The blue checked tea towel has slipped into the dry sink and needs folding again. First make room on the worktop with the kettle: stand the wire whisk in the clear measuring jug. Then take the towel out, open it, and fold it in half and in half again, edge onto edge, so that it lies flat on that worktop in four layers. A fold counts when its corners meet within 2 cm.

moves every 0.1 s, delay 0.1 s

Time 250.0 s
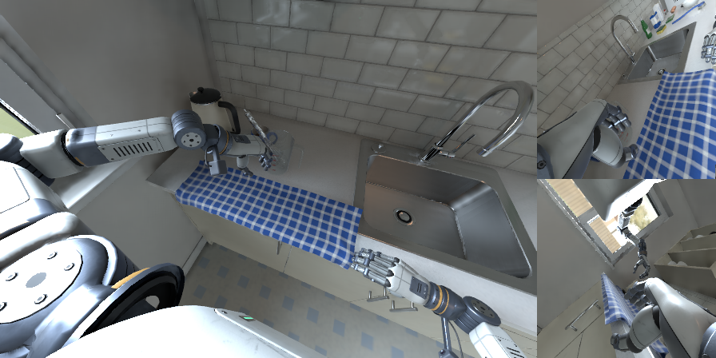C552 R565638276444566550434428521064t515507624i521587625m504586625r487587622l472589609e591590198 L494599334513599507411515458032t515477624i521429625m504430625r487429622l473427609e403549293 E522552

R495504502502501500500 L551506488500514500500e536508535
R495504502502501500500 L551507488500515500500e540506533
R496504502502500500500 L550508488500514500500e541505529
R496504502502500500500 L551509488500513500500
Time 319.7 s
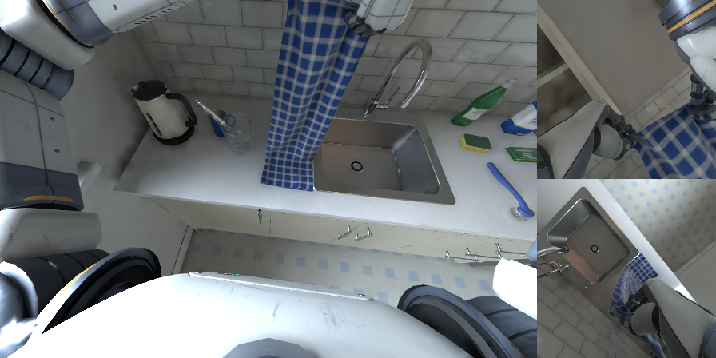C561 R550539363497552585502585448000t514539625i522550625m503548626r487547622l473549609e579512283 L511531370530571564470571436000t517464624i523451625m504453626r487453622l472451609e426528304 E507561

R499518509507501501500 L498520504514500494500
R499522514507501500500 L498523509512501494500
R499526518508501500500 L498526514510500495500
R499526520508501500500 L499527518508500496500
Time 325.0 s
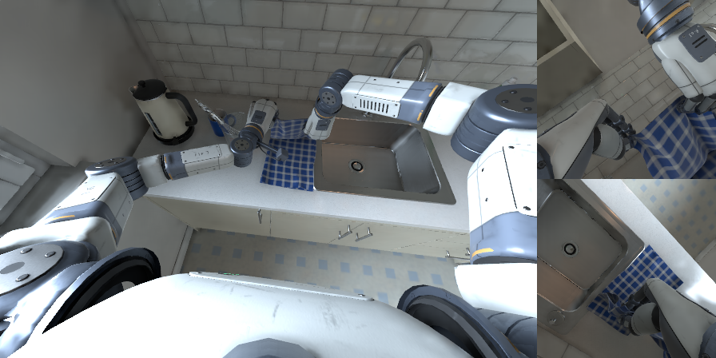C561 R543614365506557582495582443000t514539625i522549625m503548626r487547622l473549609e577544293 L504609367526569568476573435000t517464624i523451625m504453626r487453622l472451609e424580293 E507561

R497522478493501501500 L496525478494499502500
R496522478493501500500 L496524478494499502500
R496522479493501500500e499507500 L497524478495499502500
R496522479493500501500e499506500 L496524479495499502500
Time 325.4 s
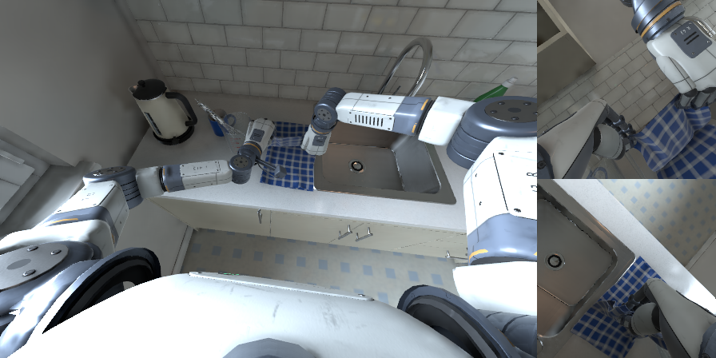C561 R542623355507566575494575435000t514539625i522549625m503548626r487547622l473549609e578548292 L502620357523575562475566429000t517464624i523450625m504453626r487453622l472451609e422583289 E507561

R496521480493500501500 L497523479495499502500
R497519482494501501500 L497520481495499502500
R497515486495501500500 L498517485496500501500
R498508492 L498509492
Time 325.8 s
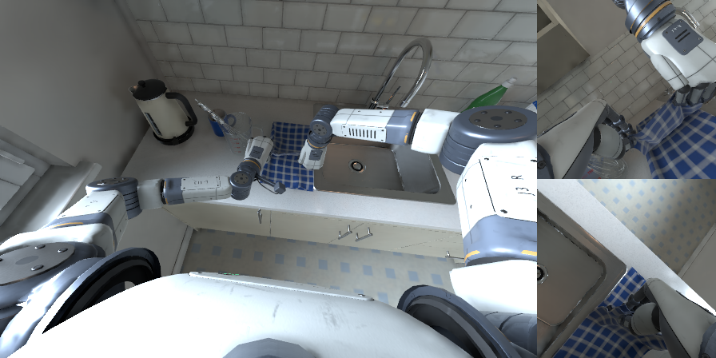C561 R540633346507573568492569428000t514539625i522549625m503548626r487547622l473549609e577551292 L501630347520580557474560424000t517464624i523450625m504453626r487453622l472451609e421586285 E507561

hold
L500500500
R501500500
hold
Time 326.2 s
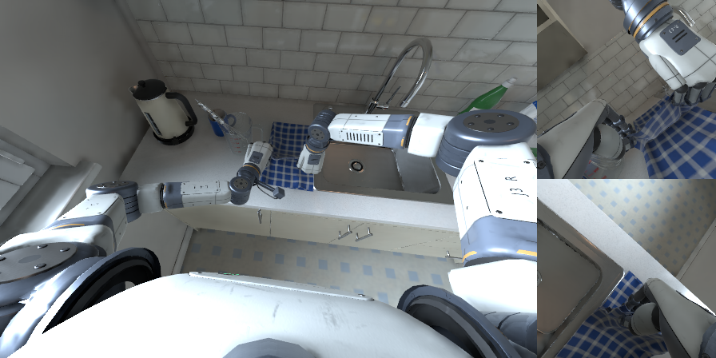C561 R539635344507574567492567426000t514539625i522549625m503548626r487547622l473549609e577552292 L500632345520581556474559424000t517464624i523450625m504453626r487453622l472451609e421587284 E507561

hold
R500495500 L500495500
R500490500501500500500 L500489500501500500500e497494504
R500488500 L499486500
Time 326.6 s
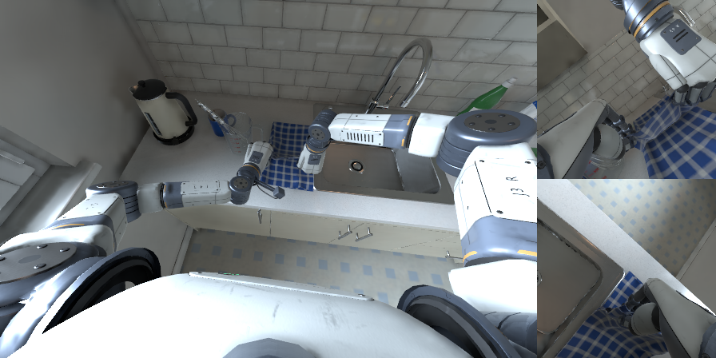C561 R540635344507574567492567426000t514539625i522549625m503548626r487547622l473549609e577552292 L500631345520581556474559424000t517464624i523450625m504453626r487453622l472451609e420587284 E507561

R500488500501500500500 L499487500501500500500
R500488500501500500500 L500487500
R500488500502500500500 L500486501501500500500
R500488500 L500487500501500499500
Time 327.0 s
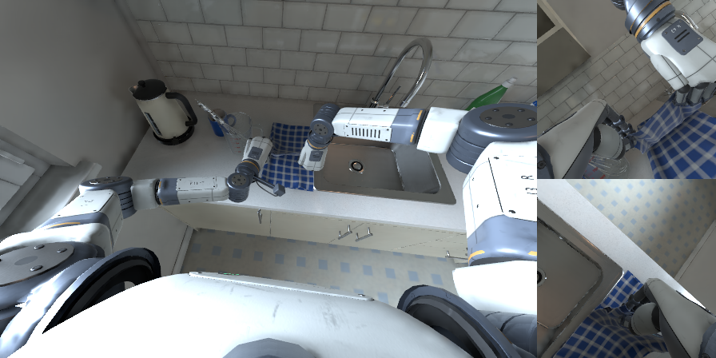C561 R540629344507573568492568427000t514539625i522549625m503548626r487547622l473549609e579549291 L500625345520580557474560425000t517464624i523450625m504453626r487453622l472451609e419584286 E507561

R500489500501501500500 L500488500501500499500
R500494500 L499493500
hold
R500500500 L500500500
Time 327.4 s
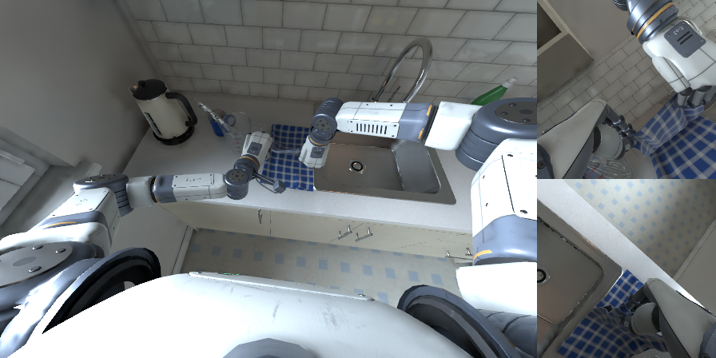C561 R539625344507572569492570429000t514539625i522549625m503548626r487547622l473549609e580547291 L500621346520579558474561425000t517464624i523450625m504453626r487453622l472451609e418583286 E507561

hold
R500501499 L500501500
R499507497 L499508497
R499513494 L499515495
R498517492 L499519493
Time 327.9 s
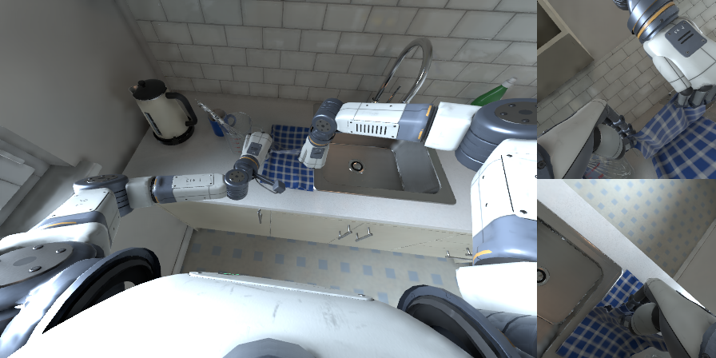C561 R539626344507572569492570429000t514539625i522549625m503548626r487547622l473549609e580547291 L500622345520579558474561425000t517464624i523450625m504453626r487453622l472451609e418584285 E507561

R498517492500501499500 L498520493501500500500e502506495
R498517491 L498520492
R498517491500501500500 L498520492
R498518490e497506501 L498520491
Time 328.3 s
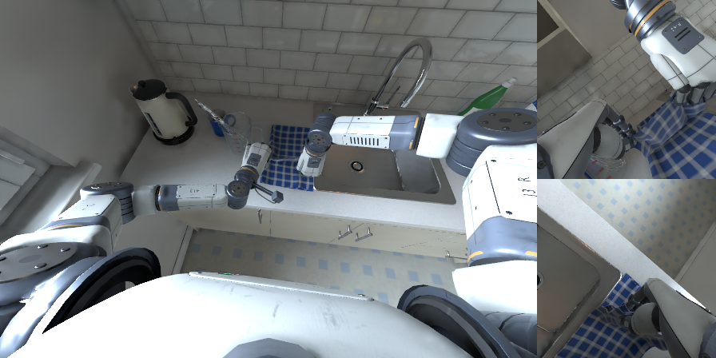C561 R539633340509572569492570429000t514539625i522549625m503548626r487547622l473549609e579551291 L499630342520578559474562426000t517464624i523450625m504453626r487453622l472451609e419587283 E507561

R498517490 L498519491501500500500
R498516490500501500500 L498519491
R498516489 L498519491
R498516490500501500500 L498519491501501500500
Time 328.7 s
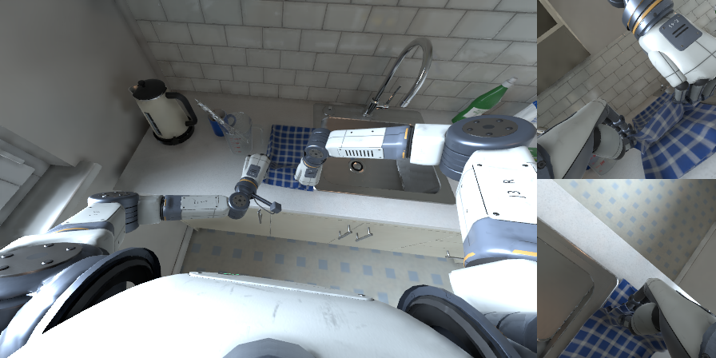C561 R538642335510572569491570429000t514539625i522549625m503548626r487547622l473549609e578555291 L498640338520578559474563426000t517464624i523450625m504453626r487453622l472451609e420591279 E507561

R498517490 L499520491
R498516492500501501500 L499519492501500499500e506506497
R498514493500501501500 L498516494
R499508496500501500500 L499509497
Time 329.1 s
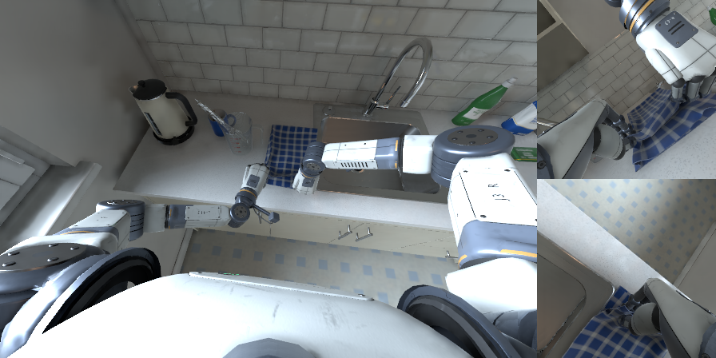C561 R537648331510572569489569429000t514539625i522549625m503548626r487547622l473549609e577559290 L497648334521577560474564427000t517464624i523450625m504453626r487453622l472451609e422594277 E507561

hold
hold
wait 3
R501500500 L499500501
hold
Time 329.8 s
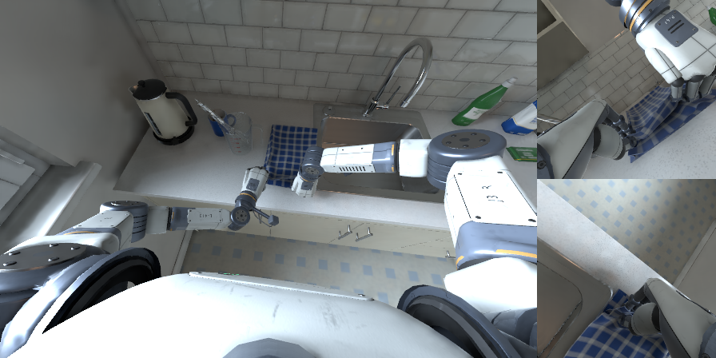C561 R537650330511572569489569429000t514539625i522549625m503548626r487547622l473549609e577560290 L497650334521577560475564428000t517464624i523450625m504453626r487453622l472451609e423594276 E507561

hold
hold
R502503498 L501504498
R503506496 L503507496
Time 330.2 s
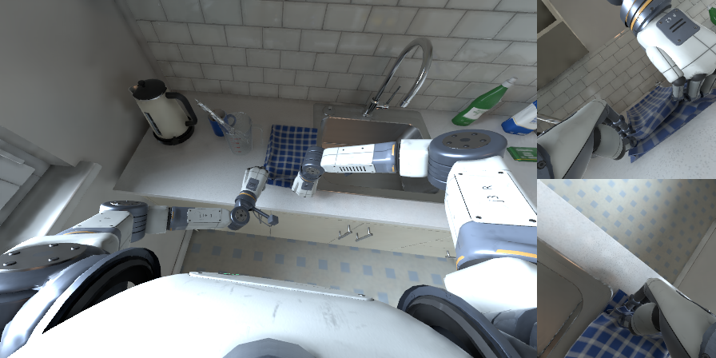C561 R537650330511572569489570429000t514539625i522549625m503548626r487547622l473549609e577560290 L497650334521577560475564428000t517464624i523450625m504453626r487453622l472451609e422594276 E507561

R502505496
hold
R500500500
hold
hold
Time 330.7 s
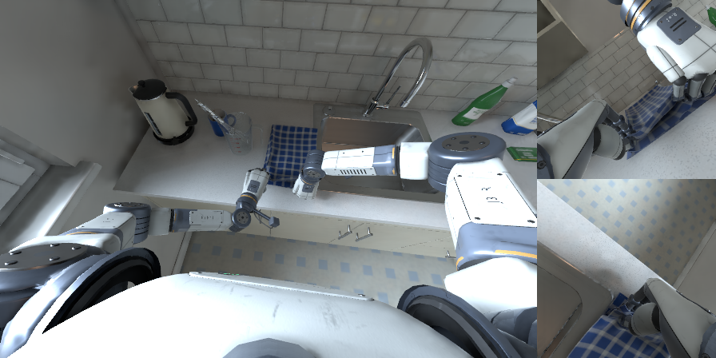C561 R538652329511572569489569429000t514539625i522549625m503548626r487547622l473549609e578561290 L498651333521577560475564428000t517464624i523450625m504453626r487453622l472451609e424595276 E507561

hold
L500501500
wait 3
R500499500t504524489i497487494m501494496r500502500l499502501 L500499499t500480492i497512495m500504497r500498500l500498501
R500498500t502510495i499500499m501505499r500508500l498510501 Lt499492497i498500499m500494499r500492500l498491501
R500498500t501493499i499513501m500516501r499518500l499517501 L500498500t498506500i500487501m500483500r499482500l499481501
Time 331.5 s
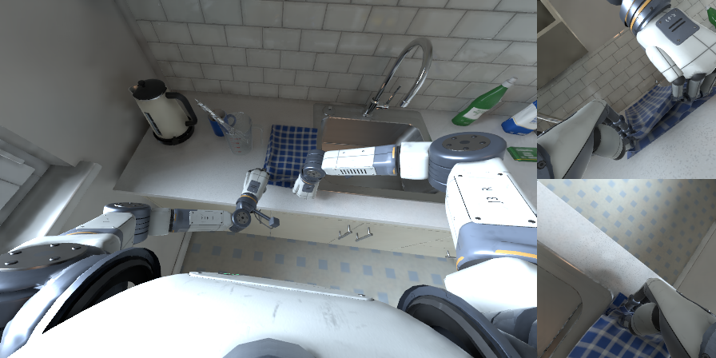C561 R538652329511572569489570429000t514539625i525547625m503548626r487548622l472550609e578561290 L498651332521577560475564428000t517464624i523450626m504453625r487452622l472450609e424595276 E507561

R500498500t501486500i496520501m500518500r500516500l500517500 Lt498511500i499483500r499481500l501481500
R500498500t502482501i497521500m501516499r501509499 L500497501501500500500t499514501i499480500m500483500r501486500l501488499
R500498500t500489501i498511499m501508499r501507500l501507499 L500497500t499509500i499490499m500491500r501493500l501494499
R500497500t500497500i499503499 L500497500t500503500i499497499m500495500
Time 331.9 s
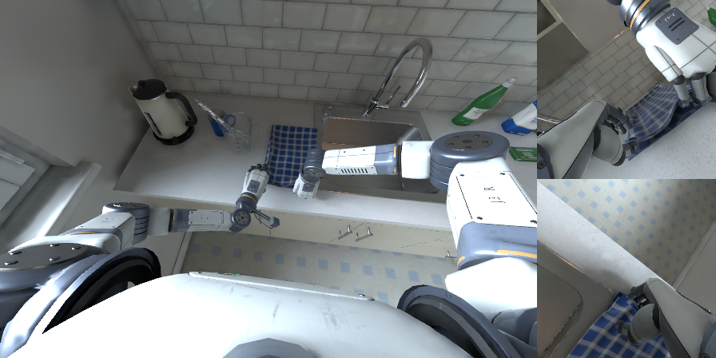C561 R538651329511572569489569429026t515526624i521568626m504567625r488564621l472568610e578560290 L498651333521576561475564428026t515474624i521431626m504434625r487433622l472431609e423595276 E507561

Ri500499500 L500498500m500499500
Li500501500
hold
Ri500499500
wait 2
R500499499 L500500499
R500499495 L499500495
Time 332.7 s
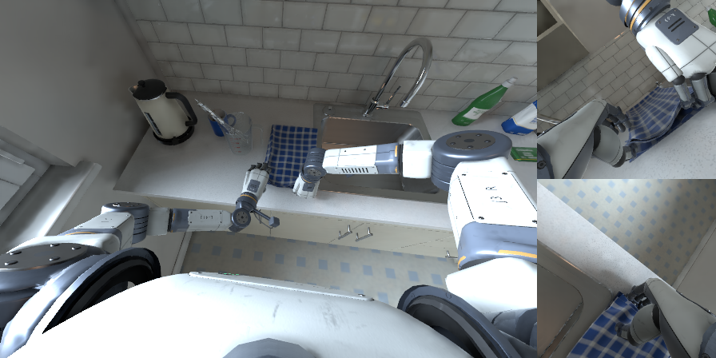C561 R538650329511572569489569429028t515525624i521568625m504569625r488569622l472570609e578560290 L498650333521576561475565428029t515475624i521432625m504431625r487431622l472429609e423595276 E507561

R499499490 L498499490
R498500486 L497500487
R498500486 L496500487
R499499486 L495498488499500500500
